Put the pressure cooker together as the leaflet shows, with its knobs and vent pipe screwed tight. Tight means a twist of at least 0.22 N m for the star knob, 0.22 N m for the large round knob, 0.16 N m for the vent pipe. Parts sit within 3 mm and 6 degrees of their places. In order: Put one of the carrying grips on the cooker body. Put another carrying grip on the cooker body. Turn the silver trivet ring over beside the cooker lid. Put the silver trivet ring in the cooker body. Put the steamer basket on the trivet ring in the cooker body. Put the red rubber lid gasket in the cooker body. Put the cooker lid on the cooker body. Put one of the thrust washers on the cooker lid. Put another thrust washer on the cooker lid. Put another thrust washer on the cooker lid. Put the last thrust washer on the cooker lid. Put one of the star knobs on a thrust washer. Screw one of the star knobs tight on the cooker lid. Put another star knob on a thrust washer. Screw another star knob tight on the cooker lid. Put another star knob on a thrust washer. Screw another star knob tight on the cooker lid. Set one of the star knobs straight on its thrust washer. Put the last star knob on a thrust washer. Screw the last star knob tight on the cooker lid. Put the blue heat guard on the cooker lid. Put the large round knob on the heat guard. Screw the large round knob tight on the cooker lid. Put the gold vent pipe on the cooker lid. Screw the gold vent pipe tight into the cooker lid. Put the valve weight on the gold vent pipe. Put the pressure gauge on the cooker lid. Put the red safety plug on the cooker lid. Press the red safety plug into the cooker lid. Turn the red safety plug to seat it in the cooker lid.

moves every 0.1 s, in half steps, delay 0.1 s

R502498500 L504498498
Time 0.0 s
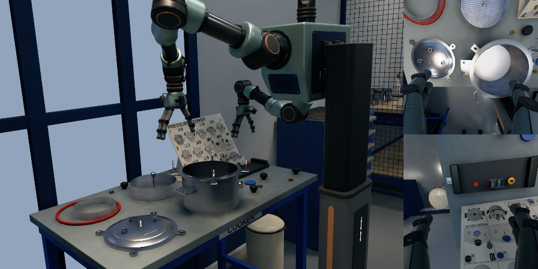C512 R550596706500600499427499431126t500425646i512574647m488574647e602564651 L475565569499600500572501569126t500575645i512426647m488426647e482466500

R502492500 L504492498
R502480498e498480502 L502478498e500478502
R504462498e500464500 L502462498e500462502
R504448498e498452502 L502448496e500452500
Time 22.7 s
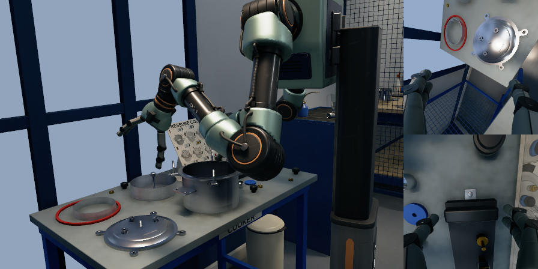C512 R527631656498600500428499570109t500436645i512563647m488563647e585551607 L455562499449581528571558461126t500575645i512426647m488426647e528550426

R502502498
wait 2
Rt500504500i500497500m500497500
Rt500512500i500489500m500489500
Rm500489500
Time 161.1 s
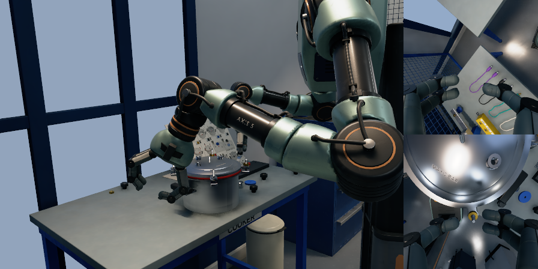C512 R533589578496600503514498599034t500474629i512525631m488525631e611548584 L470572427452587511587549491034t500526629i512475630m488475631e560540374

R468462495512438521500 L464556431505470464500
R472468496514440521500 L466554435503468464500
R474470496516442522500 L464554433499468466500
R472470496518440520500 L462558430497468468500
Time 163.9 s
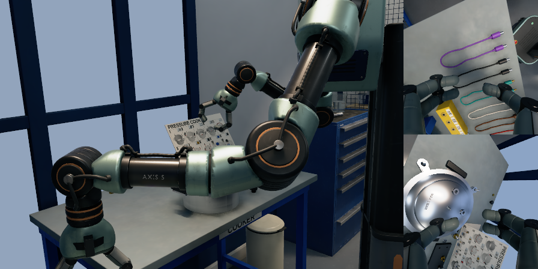C512 R505562577442581512421441519034t500474629i512525631m488525631e606553578 L449603392499600501593500536034t500526629i512475630m488475631e529541390

B527487458
B533484450
B538481442
B542478434
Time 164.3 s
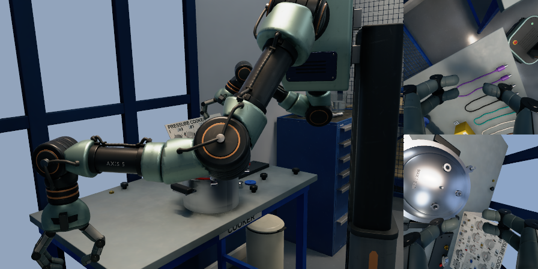C512 R507562597445581519424441529034t500474629i512525631m488525631e608553584 L428604420499600501597500524034t500526629i512475630m488475631e510541406

B546476427
L504496502 B548475424
B551473419
B551472419
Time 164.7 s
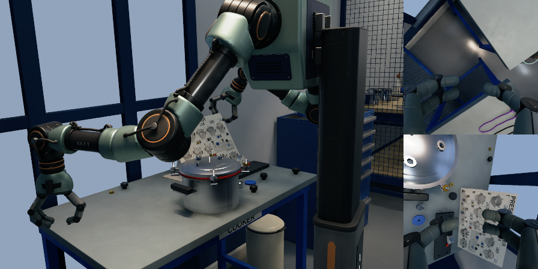C512 R518562628450581531432441545034t500474629i512525631m488525631e613553594 L402604473500600501600500503034t500526629i512475630m488475631e480541440

B552472418
B551473418
B550474421
B548475425
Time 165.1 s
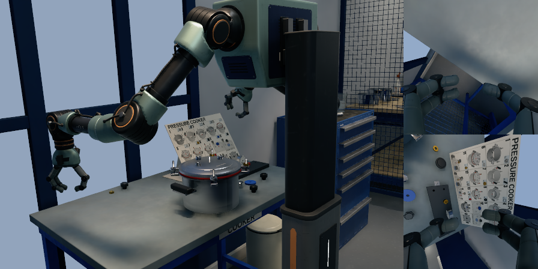C512 R537563660459581541445442560034t500474629i512525631m488525631e621553604 L387604537500600501598500479034t500526629i512475630m488475631e456541485

B543477432
B539479437
B535482444
B529486454
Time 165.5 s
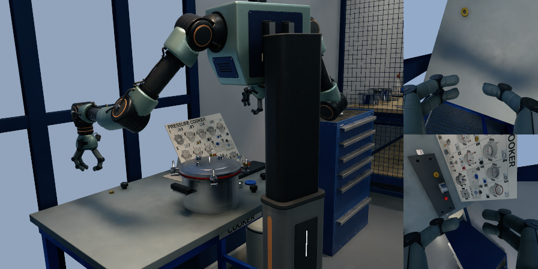C512 R558563682467581549458442569034t500474629i512525631m488525631e630553610 L387604590500600500592500460034t500526629i512475630m488475631e444541528

B524489463
B516493475
B509496486
hold
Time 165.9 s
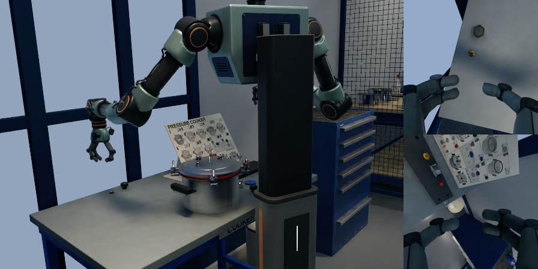C512 R570563691472581551465442573034t500474629i512525631m488525631e635553613 L391604617500600500587500451034t500526629i512475630m488475631e441541552

hold
hold
hold
hold
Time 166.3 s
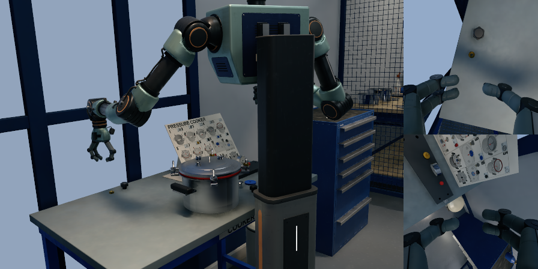C512 R570562690473581552465441573034t500474629i512525631m488525631e636553613 L391603616500600501587500451034t500526629i512475630m488475631e441541554

hold
hold
hold
hold
